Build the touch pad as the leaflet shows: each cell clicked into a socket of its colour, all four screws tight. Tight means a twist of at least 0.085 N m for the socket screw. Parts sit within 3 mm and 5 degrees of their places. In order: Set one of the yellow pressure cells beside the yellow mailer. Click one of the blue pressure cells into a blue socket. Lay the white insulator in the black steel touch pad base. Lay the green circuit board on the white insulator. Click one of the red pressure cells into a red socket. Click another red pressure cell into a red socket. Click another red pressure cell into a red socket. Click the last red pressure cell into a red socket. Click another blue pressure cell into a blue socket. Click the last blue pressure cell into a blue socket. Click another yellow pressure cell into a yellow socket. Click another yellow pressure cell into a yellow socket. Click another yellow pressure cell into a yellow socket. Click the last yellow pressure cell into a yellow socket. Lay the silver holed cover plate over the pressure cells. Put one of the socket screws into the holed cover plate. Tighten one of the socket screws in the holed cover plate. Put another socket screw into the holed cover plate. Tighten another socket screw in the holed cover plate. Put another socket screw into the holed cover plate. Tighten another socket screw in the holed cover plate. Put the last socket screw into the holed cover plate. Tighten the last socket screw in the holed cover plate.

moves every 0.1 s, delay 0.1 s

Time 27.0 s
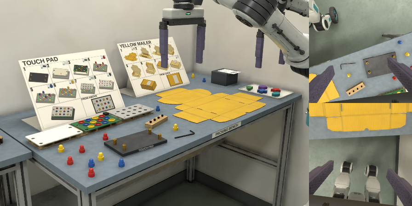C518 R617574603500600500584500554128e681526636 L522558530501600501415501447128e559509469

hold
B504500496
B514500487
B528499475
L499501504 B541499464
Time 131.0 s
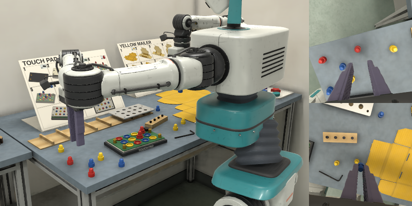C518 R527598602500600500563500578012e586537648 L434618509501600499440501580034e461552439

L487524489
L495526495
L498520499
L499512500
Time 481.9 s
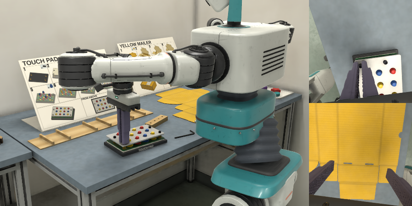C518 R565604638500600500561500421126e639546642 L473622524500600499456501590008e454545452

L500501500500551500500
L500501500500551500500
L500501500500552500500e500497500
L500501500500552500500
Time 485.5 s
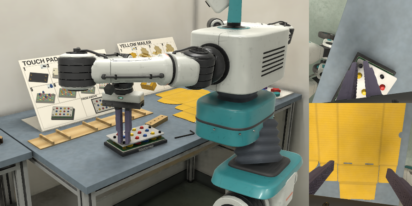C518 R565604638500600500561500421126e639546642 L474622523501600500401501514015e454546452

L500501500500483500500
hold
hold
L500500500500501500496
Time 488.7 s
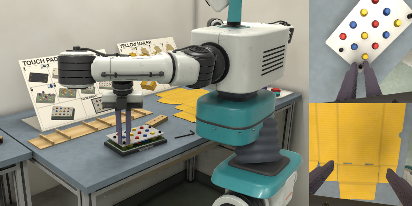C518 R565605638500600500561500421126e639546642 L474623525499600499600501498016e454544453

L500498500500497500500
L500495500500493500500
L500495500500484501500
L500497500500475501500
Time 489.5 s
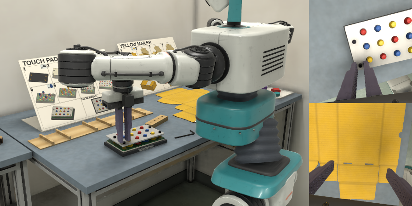C518 R565605638500600500561500421126e639546642 L473621525499600499579502561016e454543453

L500500500501449500500e501499499
L500500500500449500500
L500500499500449500500
L500500500500450500500
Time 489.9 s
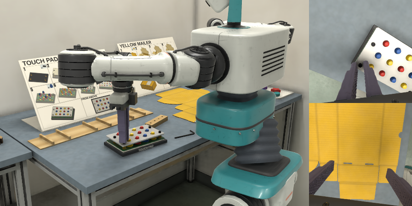C518 R565604638500600500561500421126e639546642 L473621524500600499514501599016e454544452

L500501500500450500500e500499500
L500501500500449500500
L500501500500449500500
L500502500500449500500
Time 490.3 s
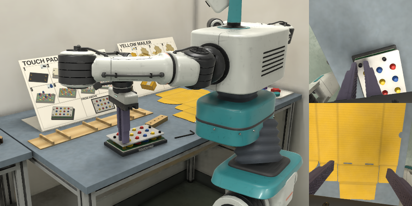C518 R565605638500600500561500421126e639546642 L473621524501600499441501581016e455544452

L500503500500450500500e500499502
L500503500500451500500
L500502500500459500500
L500502500500470500500
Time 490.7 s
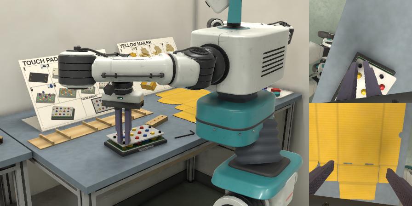C518 R565604638500600500561500421126e639547642 L474622523501600500401501514016e455545452

L500501500500483500500
hold
hold
L500500500500500500485
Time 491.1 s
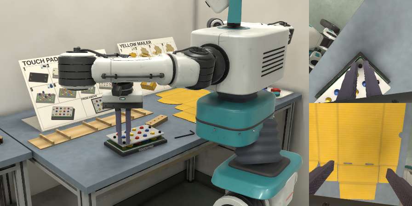C518 R565604638500600500561500421126e639546642 L474623523501600500400501499016e454545452

hold
hold
hold
L500500500500503500500
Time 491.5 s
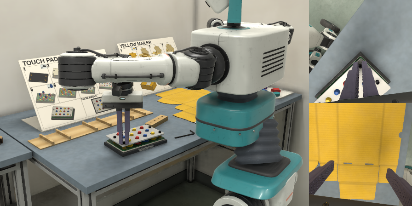C518 R565604638500600500561500421126e639547642 L474623523501600500400501498008e454545452

L500500500500513500500
L500500500500524500500
L500500500500537500500e500497501
L500500500500547500500
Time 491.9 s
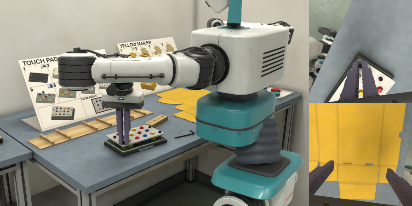C518 R565604638500600500561500421126e639546642 L474623523501600500406501533008e454545452

L500500500500550500500
L500500500500551500500
L500500500500552500500e500498501
L500500500500552500500
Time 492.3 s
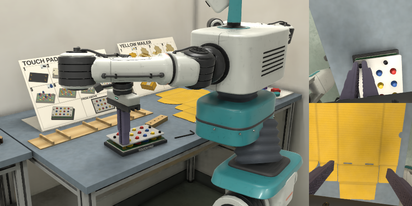C518 R565605638500600500561500421126e639546642 L473623524501600499447501585008e454545452

L500500500500551500500
L500500500500551500500
L500499500500552500500e500497501
L500499501500550500500
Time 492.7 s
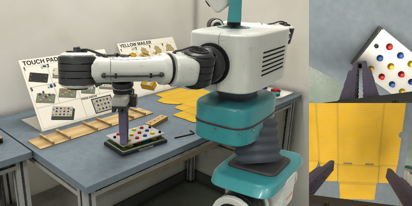C518 R565604638500600500561500421126e639546642 L473623524500600499522501598009e454545453

L500500500500484500500
hold
hold
hold
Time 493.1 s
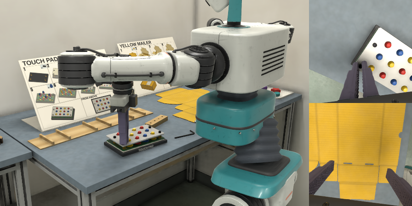C518 R565605638500600500561500421126e639546642 L473623524500600499518501598008e454545453

hold
L500500500500510500500
L500500500500518500500
L500499500500513500500
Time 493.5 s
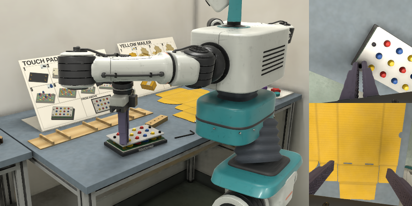C518 R565605638500600500561500421126e639546642 L473623524500600499531501595009e454545453

L500499500500505500500
hold
hold
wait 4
L500499500500510500500
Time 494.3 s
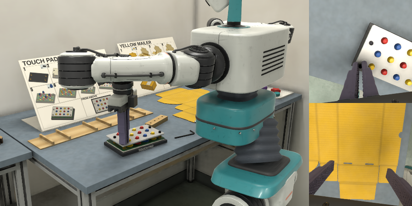C518 R565604638500600500561500421126e639546642 L473623524500600499535501594008e454545453

L500499500500518500500
L500499500500513500500
L500499500500505500500
hold
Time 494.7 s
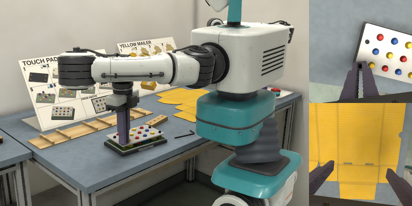C518 R565604638500600500561500421126e639546642 L473623525500600499550501587009e454545453

hold
L500499500500510500500
L500499500500518500500
L500499500500513500500
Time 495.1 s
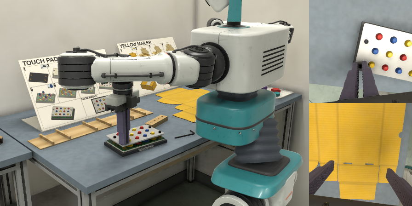C518 R565604638500600500561500421126e639546642 L473623525500600499555501583009e454545453

L500499500500505500500
hold
hold
L501499500500510500500
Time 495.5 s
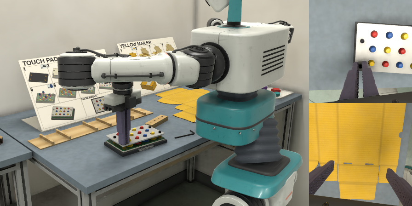C518 R565604638500600500561500421126e639546642 L473623525500600499565501576009e454545453

L501499500500518500500
L501499500500513500500
hold
hold
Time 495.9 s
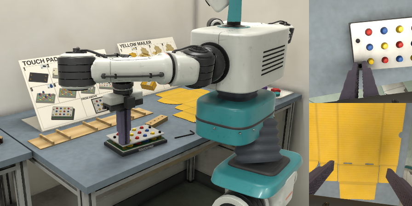C518 R565604638500600500561500421126e639546642 L473623525499600499577501564009e454545453

L500499500500510500500
L500499501500518500500
L500499501500513500500
hold
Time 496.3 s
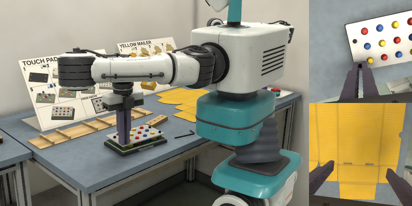C518 R565604638500600500561500421126e639546642 L474623525499600499586502551009e454545453

hold
L501499500501510499500e502496499
Re500501500 L501499500501518499500
L501499500500513500500e500499500
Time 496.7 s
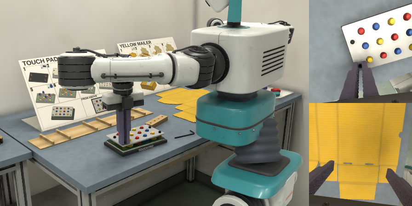C518 R565605638500600500561500421126e639547642 L474623525499600499591501541009e455544452

L501499500500505500500
hold
hold
L501499500500509500500
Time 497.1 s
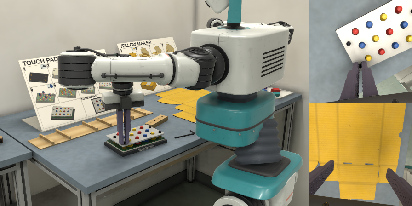C518 R565604638500600500561500421126e639547642 L474623525499600499594501533008e454544452

L501499500500517500500
L501499500500514500500
hold
hold
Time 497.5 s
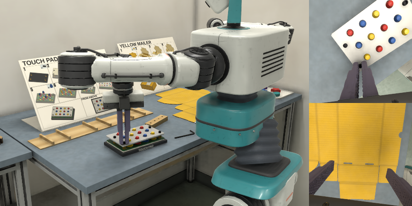C518 R565604638500600500561500421126e639547642 L474622525499600500599501517008e454545452

L501499500500510499500
L500500500500518499500
L500500500500513500500
L500500500500505500500
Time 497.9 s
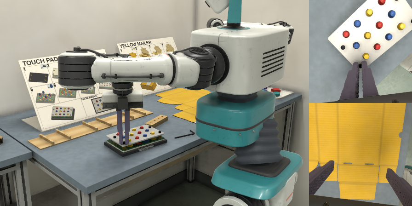C518 R565604638500600500561500421126e639547642 L474622525499600500600501501008e455545452

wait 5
L500501500
hold
hold
L500501500500500500514
L500501500500500500507
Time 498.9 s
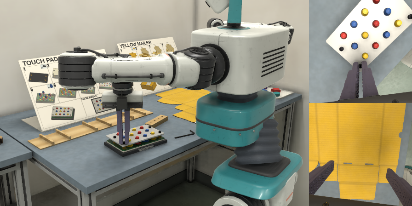C518 R565604638500600500561500421126e639547642 L474622525499600500600501499008e455545452

hold
hold
hold
hold
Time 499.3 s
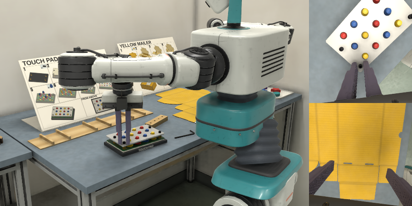C518 R565604638500600500561500421126e639547642 L474623525499600500600501499015e455545452

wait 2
L501498500
L501496500500498500500
L500492500500496500500
L499491501500494500500
L498493502500489500500
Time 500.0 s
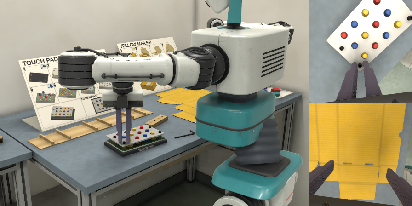C518 R565604638500600500561500421126e639547642 L474621525499600500600501502015e455544452

L498495503500485500500
L497497504500483500500
L497498504500482500500
L497498504500482500500e499495505
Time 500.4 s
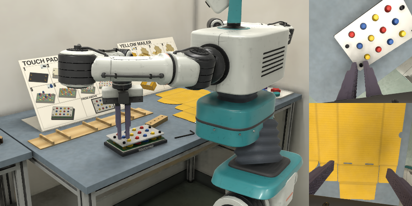C518 R565604638500600500561500421126e639547642 L473618526499600500597501526015e454544453

L496499505500482500500
L496500505500482500500
L496501505500482500500
L495501506500482500500
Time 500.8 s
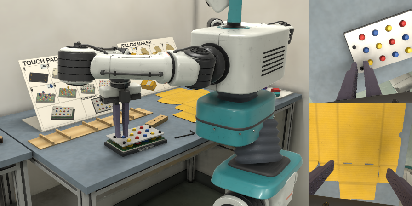C518 R565605638500600500561500421126e639546642 L471618528500600499587501549015e454542455

L495501506500482500500
L495501506500482500500
L495500506500483501500
L495500506500483501500
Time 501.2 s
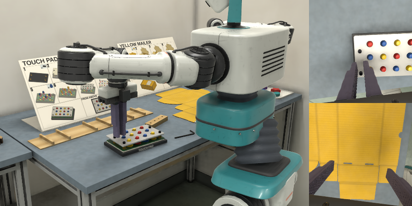C518 R565604638500600500561500421126e639546642 L469618531500600499568501573015e453543458

L495500506500482500500
L495500505500482500500
L496499505500482500500e499496505
L496499505500482500500
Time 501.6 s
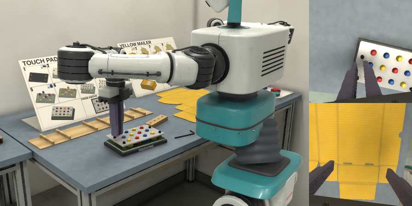C518 R565604638500600500561500421126e639546642 L466618533500600499549501587015e452543459

L495500506500482500500
L496501506500483500500
L496501506500483500500
L497503504500484501500
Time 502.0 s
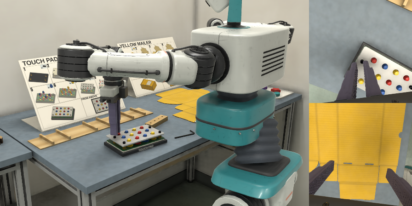C518 R565605638500600500561500421126e639546642 L464618535500600498520501598015e452542462

L499505502500486501500
L500505500501491500500
L500503500501495500500
L500501500500497500500
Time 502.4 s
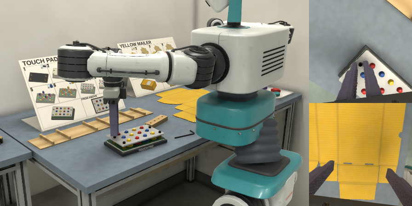C518 R565605638500600500561500421126e639546642 L464620536500600499503501600015e451543463

hold
hold
L499501500
L499503500
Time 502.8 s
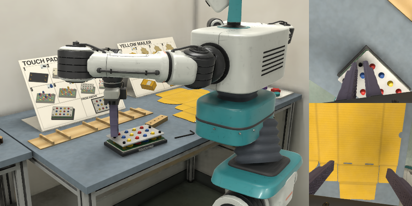C518 R565604638500600500561500421126e639546642 L464620536500600499500501600015e451543463

L500505500
L500505500
L500504500
L500503500
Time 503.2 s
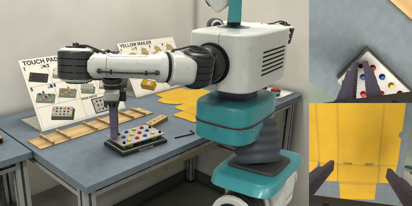C518 R565604638500600500561500421126e639546642 L464622536500600499500501600015e451544463

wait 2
L501500500500500500485
hold
L500500500
hold
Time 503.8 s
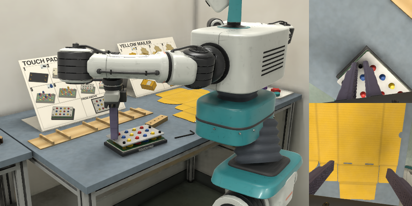C518 R565604638500600500561500421126e639546642 L464623536500600499500501600009e451544463

hold
hold
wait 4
L500500500500510500500e500497501
L500500500500518500500
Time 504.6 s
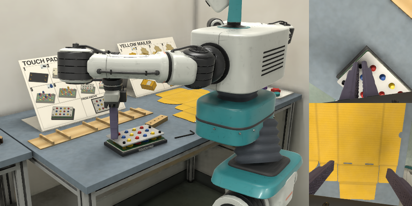C518 R565604638500600500561500421126e639546642 L464623536500600499506501600009e451544463

L500500500500513500500
L500500500500505500500
hold
hold
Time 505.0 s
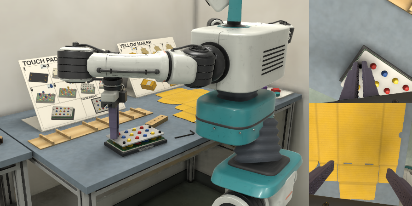C518 R565605638500600500561500421126e639546642 L464623536500600499517501598009e451544463

L500500500500510500500
L499500500500518500500
L499500500500514500500
hold
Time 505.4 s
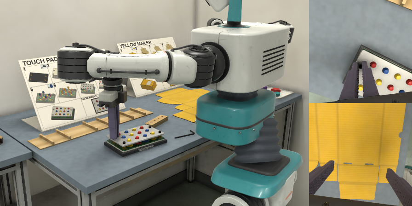C518 R565604638500600500561500421126e639546642 L464623536500600499534501594009e451544463

hold
L500500500500510500500
L500500500500518500500
L500500500500513500500
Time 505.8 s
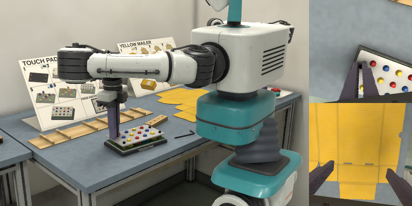C518 R565604638500600500561500421126e639546642 L464623536500600499544501590009e451544463

hold
hold
L500500500500510500500
L500500500500518500500e500497499
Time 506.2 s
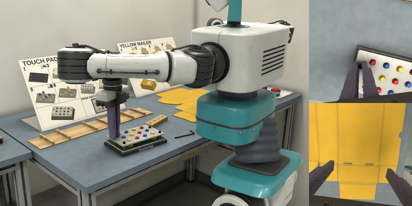C518 R565604638500600500561500421126e639546642 L464623537500600499552501585009e451544463

L500500500500513500500
hold
hold
L500500500500510500500
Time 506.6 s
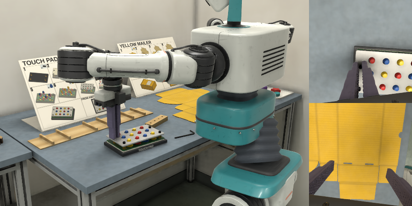C518 R565605638500600500561500421126e639546642 L464623537499600499565501576009e451543463

L500500500500518500500
L500500500500513500500
hold
L500500500500501500500
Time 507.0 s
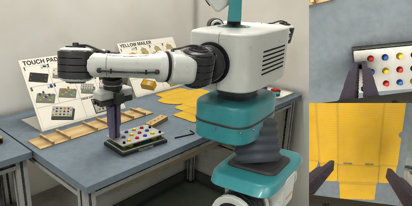C518 R565604638500600500561500421126e639546642 L464623537499600499577501564008e451544463

hold
L500500500500502500500
L500500500500510500500
L500500500500517500500
L500500500500512500500
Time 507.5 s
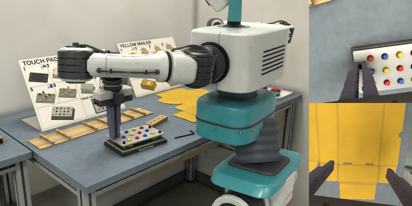C518 R565604638500600500561500421126e639546642 L464623537499600499583501556009e451544463

hold
L500500500500501500500
hold
L500500500500501500515
L500500500500500500506
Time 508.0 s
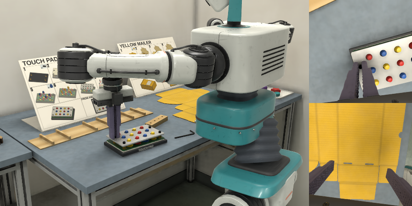C518 R565604638500600500561500421126e639546642 L464623537499600499587501550008e451544463

L500500500500500500500
hold
hold
hold
